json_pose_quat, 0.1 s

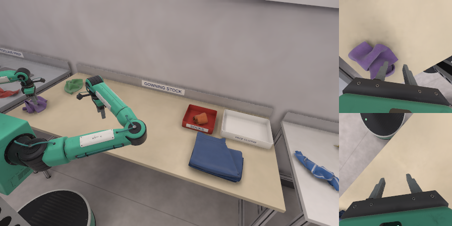R 468 -269 198, 1 1 -100, 59 81 1, 61. L 520 317 103, 1 1 -100, -74 -67 -1, 42. Base. Camera -236 -860 901, 76 18 -62, 29 -96 7
{"right": {"position": [0.468, -0.269, 0.198], "rotation": [0.002, 0.310, 0.951, 0.004], "gripper": 0.061}, "left": {"position": [0.520, 0.317, 0.103], "rotation": [0.006, -0.915, 0.404, -0.004], "gripper": 0.042}, "base": [0.000, 0.000, 0.000]}

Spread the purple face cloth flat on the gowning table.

{"right": {"position": [0.468, -0.268, 0.198]}, "left": {"position": [0.502, 0.324, 0.089], "rotation": [0.001, -0.910, 0.414, -0.003]}}
